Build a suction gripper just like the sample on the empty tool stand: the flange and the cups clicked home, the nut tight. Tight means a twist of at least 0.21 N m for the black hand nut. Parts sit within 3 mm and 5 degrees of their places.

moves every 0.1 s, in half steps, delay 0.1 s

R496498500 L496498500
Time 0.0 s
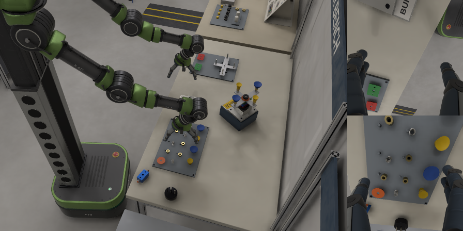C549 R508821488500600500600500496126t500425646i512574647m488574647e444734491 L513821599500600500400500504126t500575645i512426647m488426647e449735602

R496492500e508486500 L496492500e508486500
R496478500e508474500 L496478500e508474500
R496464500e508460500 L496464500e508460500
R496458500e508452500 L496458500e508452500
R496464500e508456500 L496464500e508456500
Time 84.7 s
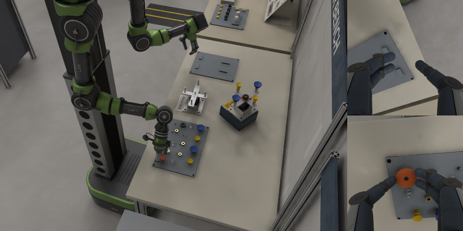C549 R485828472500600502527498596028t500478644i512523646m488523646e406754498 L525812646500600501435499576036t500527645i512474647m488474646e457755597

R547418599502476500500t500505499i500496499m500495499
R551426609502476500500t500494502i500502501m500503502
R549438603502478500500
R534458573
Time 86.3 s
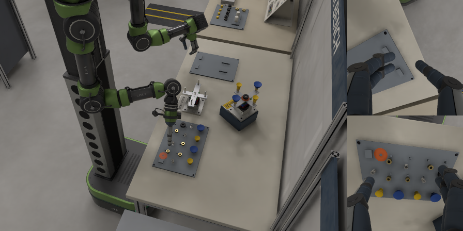C549 R496811494500600502510498599120t500431648i512569648m488566649e413755495 L525812646500600500435500576036t500527645i512474647m488474646e457755597

hold
R498498500500498500500t500502499i500496500m500497499
R494492496498488500500t500512500i500488500m500489500
R492486492498478500500m500489500
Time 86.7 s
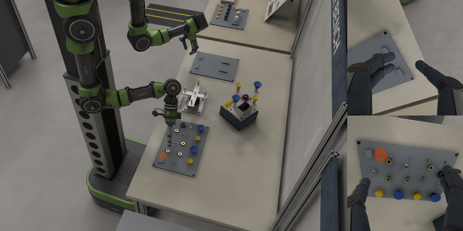C549 R496811494500600502509498600126t500428646i512571647m488570647e413755495 L525812646500600500435500576036t500527645i512474647m488474646e457755597

R488488484498468500500t500511499i500490499m500490499
R485494480500464500500t500511499i500490499m500490499
R485502478500462500500t500511500i500489500m500489500
R483508478500462498500t500513500i500488500m500488500
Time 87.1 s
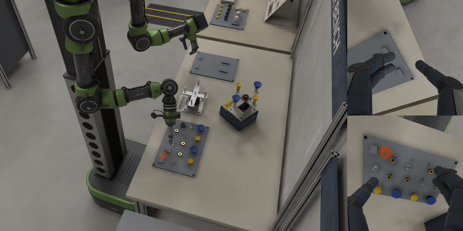C549 R494810492499600502492498600096t500443645i512557647m488556646e409754494 L525812646500600500435500576036t500527645i512474647m488474646e457755597

R485510478500462498500t500513496i500488498m500488497
R483514478500462498500t500512492i500488494m500488493
R485514478500462498500t500513485i500487488m500487487
R485514478498462498500t500507493i500493494m500494495
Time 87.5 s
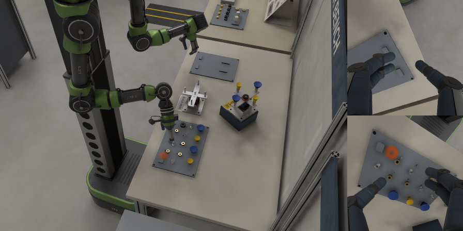C549 R492812488499600502472498596064t500459640i512541643m488540642e403753494 L524812646500600500435500576036t500527645i512474647m488474646e457755597

R487516478498460498500t500504499i500497499m500498499
R485516480498460500500t500502496i500497493m500497494
R485518480500462500500t500502498i500499499m500498498
R487518480500462498500t500501496i500500496m500499496
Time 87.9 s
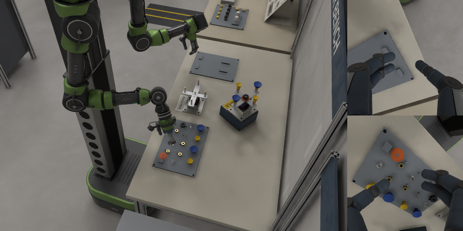C549 R490814485499600501451499587050t500466633i512533635m488533635e397752495 L524812646500600500435500576036t500527645i512474647m488474646e457755597

R486520482500462498500t500500499i500501500m500501500
R486520482500462498500t500503499i500497498m500498499
R488520484498462498500t500500499i500499500m500500499
R488522484500462498500t500502499i500498500m500498499
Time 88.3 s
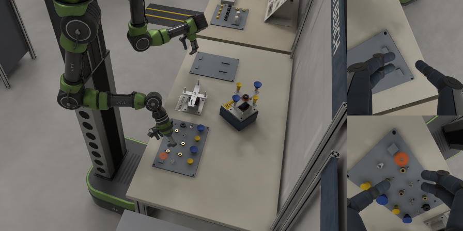C549 R488817482499600501434499575049t500468631i512533634m488533634e392751497 L524812646500600500435500576036t500527645i512474647m488474646e457755597

R488522486500462498500t500499500i500501500m500501500
R490524486500462498500t500502499i500498499m500498500
R490524488498462498500t500504498i500497498m500497499
R492526488498462498500t500505498i500496498m500496499
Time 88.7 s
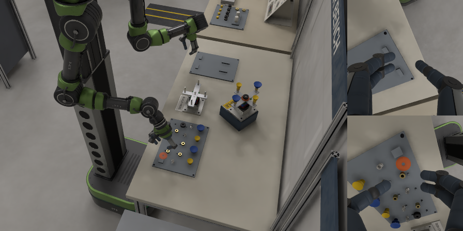C549 R487822479500600500418499557045t500469630i512532633m488532633e388749501 L524812646500600501435500576036t500527645i512474647m488474646e457755597

R494526492500466500500t500498500i500500498m500500498
R496526494500470500500i500502498m500502498
R496520496500480500500
R498516498t500498500
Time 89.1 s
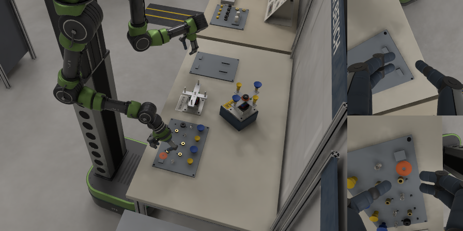C549 R486825478499600500410500543046t500468629i512531631m488531631e388749503 L524812646500600500435500576036t500527645i512474647m488474646e457755597

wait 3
R498500500
hold
hold
R498514500
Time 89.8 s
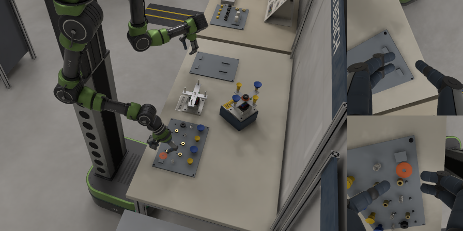C549 R486827478500600500408500540048t500467629i512532630m488532630e389749504 L524812646500600500435500576036t500527645i512474647m488474646e457755597

R498526500
R498538500
R498538500
R498538500
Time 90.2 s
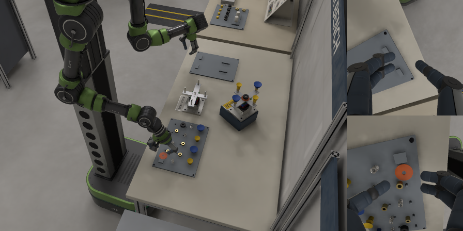C549 R486831478500600500408500540048t500467629i512532630m488532630e389750503 L524812646500600500435500576036t500527645i512474647m488474646e457755597

R498532500
R498528500
R498524500
R500520500
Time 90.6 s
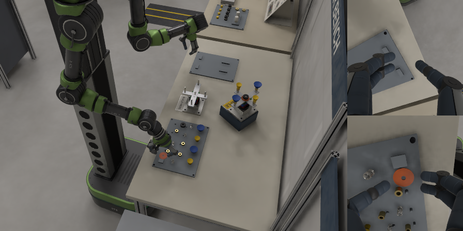C549 R486837478500600500408500540048t500467629i512532630m488532630e391750503 L524812646500600501435500576036t500527645i512474647m488474646e457755597

R500518500
R500512500
R498508500
hold
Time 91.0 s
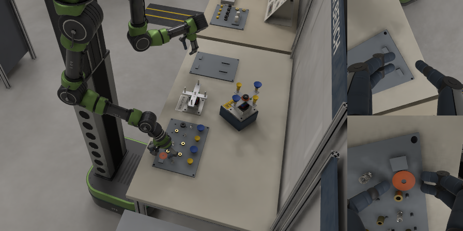C549 R486839478500600500408500540048t500467629i512532630m488532630e392750503 L524812646500600500435500576036t500527645i512474647m488474646e457755597

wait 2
Rt500505500i500495500m500495500
hold
Rt500505500i500495500m500495500
Rt500505500i500495500m500495500
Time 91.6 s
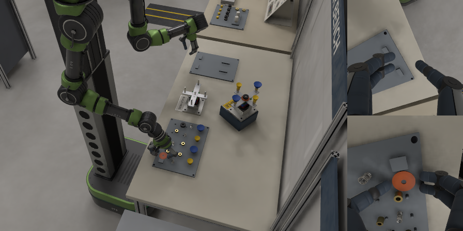C549 R486840478500600500408500540042t500470629i512529631m488529630e392751503 L524812646500600500435500576036t500527645i512474647m488474646e457755597

Rt500505500i500495500m500495500
Rt500505500i500495500m500495500
Rt500505500i500495500m500495500
Rt500505500i500495500m500495500
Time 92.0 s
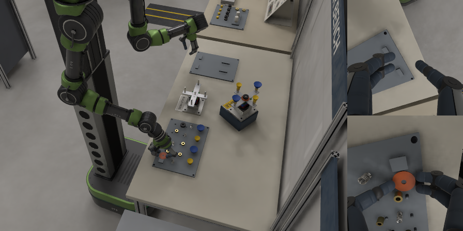C549 R486840478500600500408500540029t500477629i512523630m488523630e392751503 L524812646500600500435500576036t500527645i512474647m488474646e457755597

Rt500505500i500495500m500500501
Rt500501499i500499499m500499499
Rt500503497i500497498m500497498
hold
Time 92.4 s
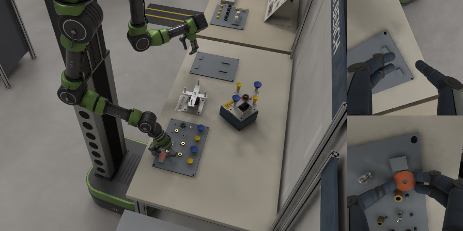C549 R486840478500600500408500540027t500478629i512522631m488522631e392751503 L524812646500600500435500576036t500527645i512474647m488474646e457755597

Rt500504498
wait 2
R498492500
R498484500
R498478500
R498476500
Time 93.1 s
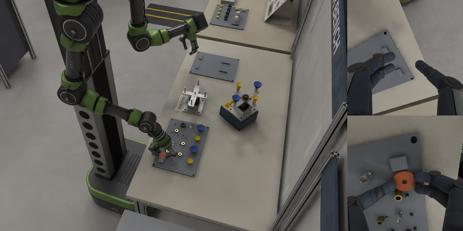C549 R486839478500600500408500540027t500478629i512521630m488522630e392750503 L524812646500600501435500576036t500527645i512474647m488474646e457755597

R498474500
R500474500
R498472500
R500470500
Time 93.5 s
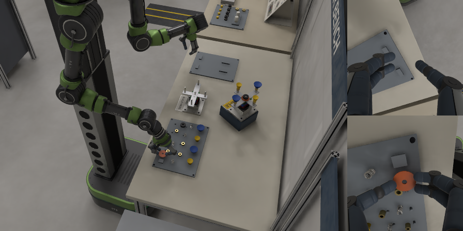C549 R486834478500600500408500540027t500478629i512521630m488522630e390750503 L524812646500600500435500576036t500527645i512474647m488474646e457755597

R498468500
R498464500
R498462500
R498460500
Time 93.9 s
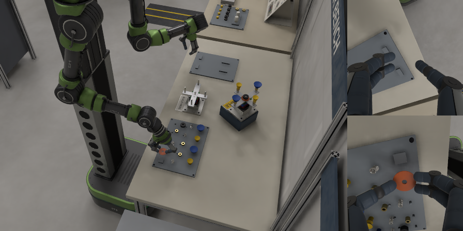C549 R486830478500600500408500540027t500478629i512521630m488522630e389749504 L524812646500600501435500576036t500527645i512474647m488474646e457755597

R500470500
hold
hold
hold
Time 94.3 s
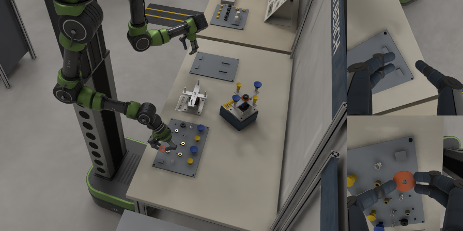C549 R486825478500600500408500540027t500478629i512521630m488522630e388749504 L524812646500600500435500576036t500527645i512474647m488474646e457755597

hold
R504478504500502500500
R514458512500506500500
R537442535500514500500
R560440558500522500500
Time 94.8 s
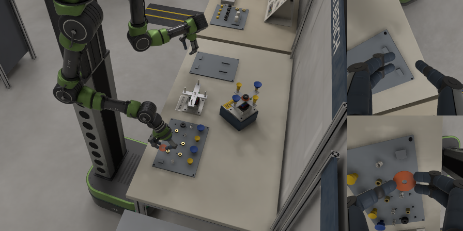C549 R487822478500600500409500541027t500478629i512521630m488522630e388749503 L524812646500600501435500576036t500527645i512474647m488474646e457755597

R578440578500528500500
R586442592500532500500
R585444600500534498500
R583448608502534498500
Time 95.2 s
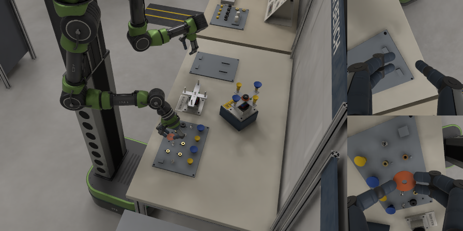C549 R497813489499600500415500553027t500478629i512521630m488522630e397752495 L524812646500600501435500576036t500527645i512474647m488474646e457755597

R577450612502534500500
R573454616502532500500
R567456620500532500500
R563458624500532500500
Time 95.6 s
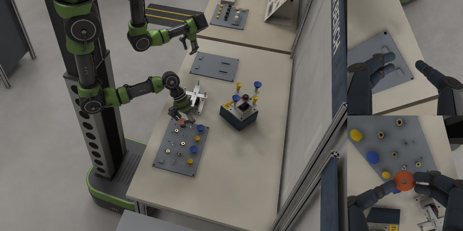C549 R511805506500600500427500568027t500478629i512521630m488522630e415755495 L525812646500600501435499576036t500527645i512474647m488474646e457755597

R559462626500534500500
R554468630502534500500
R546476633502532500500
R540486635502532500500
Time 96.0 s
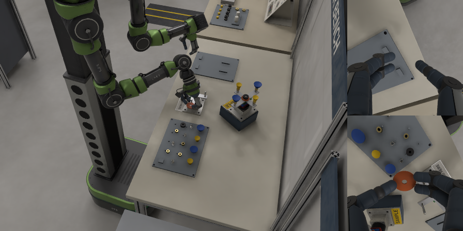C549 R521799526500600500440501580027t500478629i512521630m488522630e433754503 L525812646500600501435499576036t500527645i512474647m488474646e457755597

R532502635500532500500
R524522629500532500500
R515544608500530500500
R506562582502526500500
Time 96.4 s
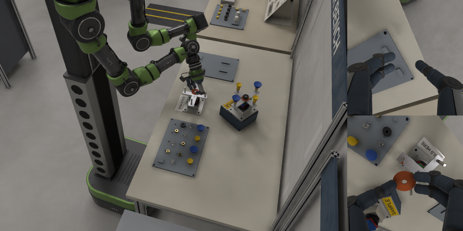C549 R527799548500600499456501590027t500478629i512521630m488522630e448749515 L525812646500600501435499576036t500527645i512474647m488474646e457755597

R501566550502520500500
R497560526502516500500
R498546512
R498532504
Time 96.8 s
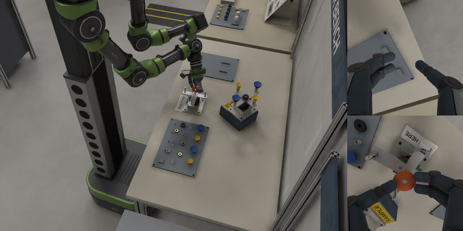C549 R529809559500600500468500595026t500478629i512521630m488522630e455744523 L525812646500600500435500576036t500527645i512474647m488474646e457755597

R498518500
hold
hold
hold
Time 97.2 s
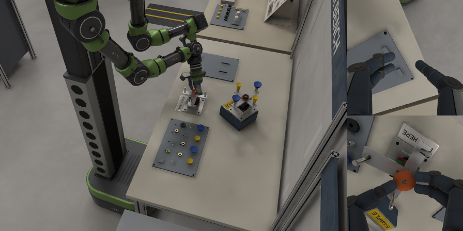C549 R529813560500600500470500595026t500478629i512521630m488522630e456744524 L525812646500600500435500576036t500527645i512474647m488474646e457755597

hold
hold
Rt500502500i500498500m500498500
Rt500501502i500498501m500498501
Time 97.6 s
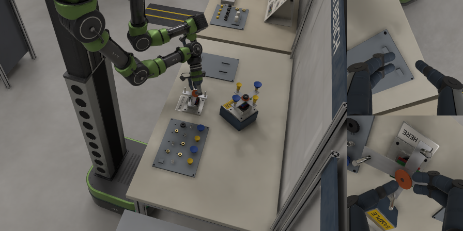C549 R529813560500600500470500595020t500482628i512519630m488519629e456744524 L525812646500600500435500576036t500527645i512474647m488474646e457755597

Rt500503502i500496501m500496501
Rt500503501i500496501m500496501
Rt500505500i500495500m500495500
Rt500505500i500495500m500495500
Rt500505500i500495500m500495500
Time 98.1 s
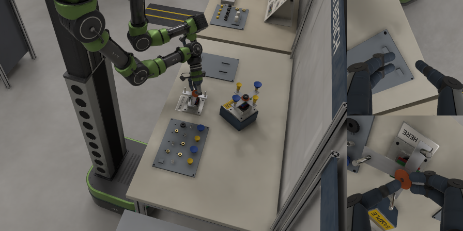C549 R529813560500600500470500595011t500486629i512514630m488514630e456744524 L525812646500600500435500576036t500527645i512474647m488474646e457755597

Rt500505500i500495500m500495500
Rt500505500i500495500m500495500
Rt500505500i500495500m500495500
Ri500495500m500495500
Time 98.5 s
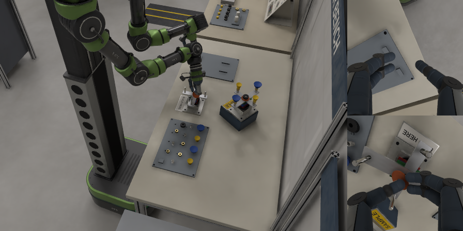C549 R529813560500600500470500595000t500493629i512508631m488508631e456744524 L525812646500600500435500576036t500527645i512474647m488474646e457755597

Rt500501499i500499499m500499499
Rt500503498i500497499m500497499
Rt500504498m500498499
hold
Rt500502499i500498499
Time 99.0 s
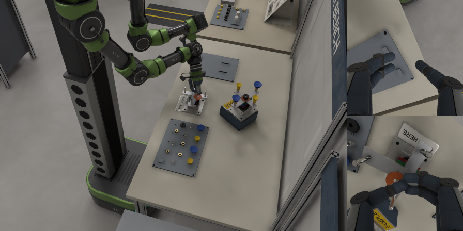C549 R529813560500600500470500595000t500496628i512505630m488505630e456744524 L525812646500600500435500576036t500527645i512474647m488474646e457755597

Rt500502499m500498499
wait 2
Rt500498500i500502500m500502500
Rt500491501i500508501m500508501
Rt500486501i500512501m500512501
Rt500488501i500511500m500511500
Rm500507500
Rt500497500
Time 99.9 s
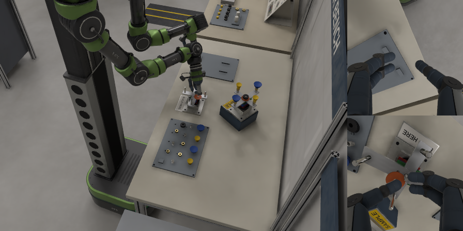C549 R529813560500600500470500595016t500483630i512516631m488516630e456744524 L525812646500600500435500576036t500527645i512474647m488474646e457755597

hold
hold
R498494498
R498488498
R498478498
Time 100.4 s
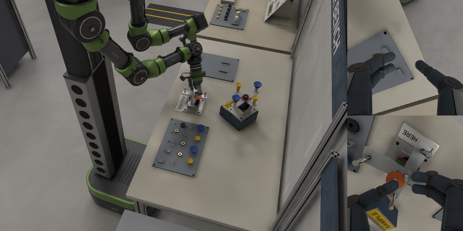C549 R529813560500600500470500595020t500481629i512518630m488518631e456744524 L525812646500600500435500576036t500527645i512474647m488474646e457755597

R496470500
R496462500
R496456500
R498454498
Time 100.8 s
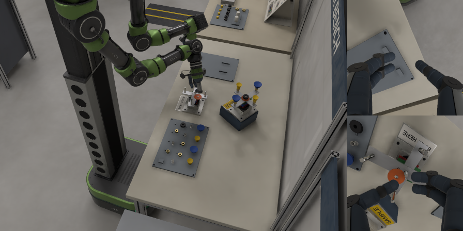C549 R529807560500600500470500595020t500481629i512518630m488518631e455744523 L525812646500600500435500576036t500527645i512474647m488474646e457755597

R498456498
R498468498
hold
hold
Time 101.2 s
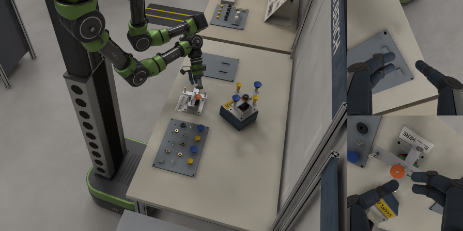C549 R529802560500600500470500595020t500481629i512518630m488518631e455744523 L525812646500600500435500576036t500527645i512474647m488474646e457755597

hold
hold
R500506496500516500500t500492500i500509500m500508500
R502512492500532500500t500487500i500513500m500513500
R504518488500544500500m500511500
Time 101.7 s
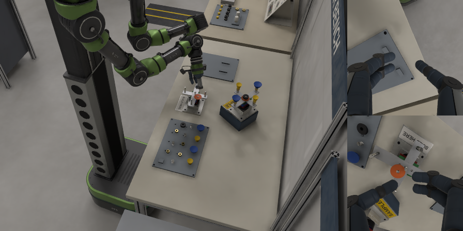C549 R529802560500600500473500596027t500477630i512522630m488521631e455744523 L525812646500600500435500576036t500527645i512474647m488474646e457755597

R506520486500548500500
R506522486500550500500t500498500
R508520486500550500500
R508520486500550500500
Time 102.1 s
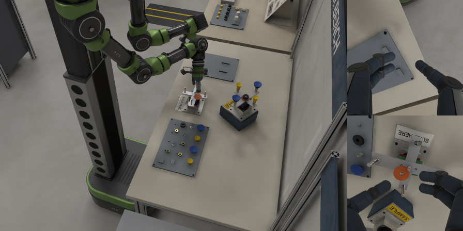C549 R530806558500600500500500600045t500468630i512530630m488530631e460742525 L525812646500600500435500576036t500527645i512474647m488474646e457755597

R506520488500544500500
R508520490500538498500
R504514494500526498500
hold
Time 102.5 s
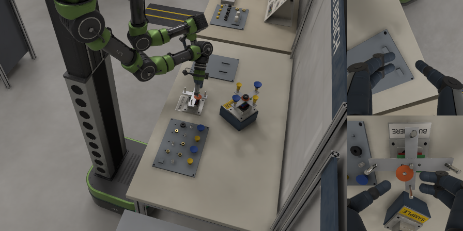C549 R532809556500600500524500597045t500468630i512531630m488530631e464739526 L525812646500600500435500576036t500527645i512474647m488474646e457755597

R498500498
R498498498502500500500
hold
hold
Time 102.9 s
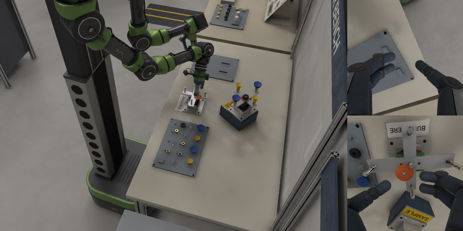C549 R532810556500600500527500596045t500468630i512531630m488530631e466738526 L525812646500600500435500576036t500527645i512474647m488474646e457755597

hold
R498510494498506500500
R498520492498512500500
R498524490498518500500
R498520494500518500500
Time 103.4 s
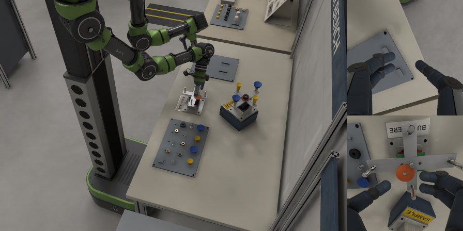C549 R532812555500600500531500595045t500468630i512531630m488530631e467737526 L525812646500600500435500576036t500527645i512474647m488474646e457755597

R498514496500514500500
hold
R496504500
hold
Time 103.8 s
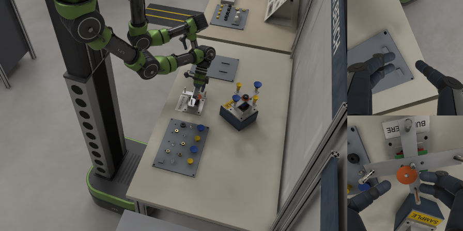C549 R532814555500600500538500593045t500468630i512531630m488530631e468736526 L525812646500600500435500576036t500527645i512474647m488474646e457755597

hold
hold
R498504500
R498510500502500500500
R498514502
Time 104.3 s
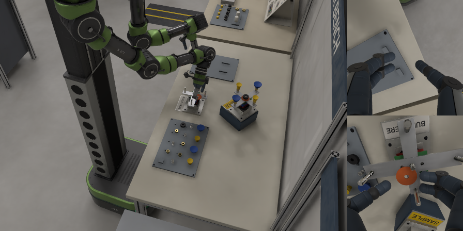C549 R532815555500600500538500593045t500468630i512531630m488530631e468736527 L525812646500600500435500576036t500527645i512474647m488474646e457755597

R498516500
R498514500
R496512500
R496508500
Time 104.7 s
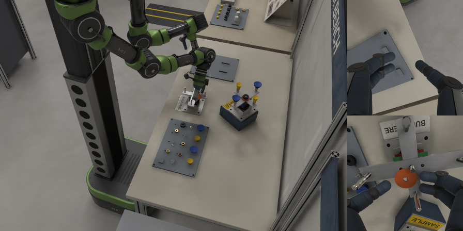C549 R532817555500600500538500593045t500468630i512531630m488530631e469735527 L525812646500600500435500576036t500527645i512474647m488474646e457755597

hold
hold
hold
R498500498t500504500i500496500m500496500
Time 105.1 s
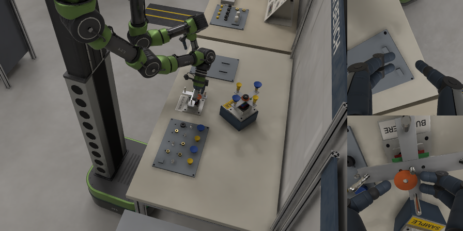C549 R532818555500600500538500593045t500469630i512531630m488530631e470735527 L525812646500600500435500576036t500527645i512474647m488474646e457755597

Rt500505500i500495500m500495500
Rt500505500m500495500
Rt500505500i500495500m500495500
Rt500505500i500495500m500495500
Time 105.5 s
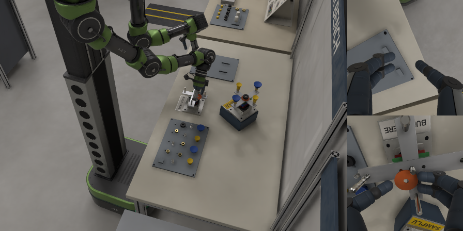C549 R532818555500600500538500593037t500472629i512527630m488526631e470735527 L525812646500600500435500576036t500527645i512474647m488474646e457755597

Rt500505500i500495500m500495500
Rt500505500i500495500m500495500
Rt500505500i500495500m500495500
Rt500501500i500499500m500499500
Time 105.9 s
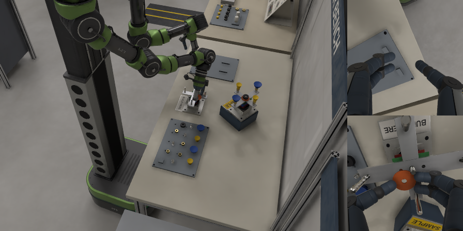C549 R532818555500600500538500593027t500478629i512522631m488521631e470735527 L525812646500600500435500576036t500527645i512474647m488474646e457755597

Rt500503498i500498498m500498498
Rt500504498m500497498
Ri500497498
hold
hold
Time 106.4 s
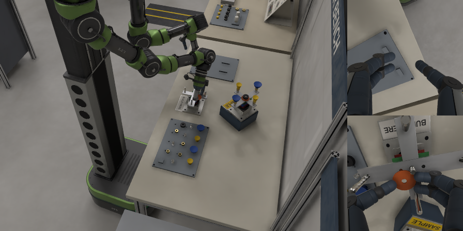C549 R532818555500600500538500593027t500478629i512522630m488521631e470735527 L525812646500600500435500576036t500527645i512474647m488474646e457755597

R496496498
R496490498
R498484498
R500478498t500503499i500497500m500497499
R500476498500496500500
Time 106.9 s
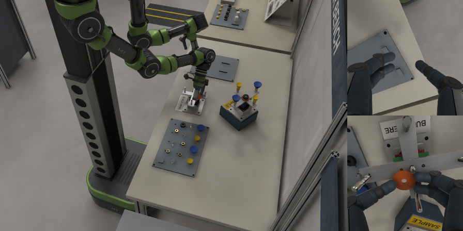C549 R532817555500600500538500593027t500478629i512522630m488521631e469736527 L525812646500600500435500576036t500527645i512474647m488474646e457755597

R500478498500492500500
R500480498500484500500
R498484500500478500500
R496486500500470500500
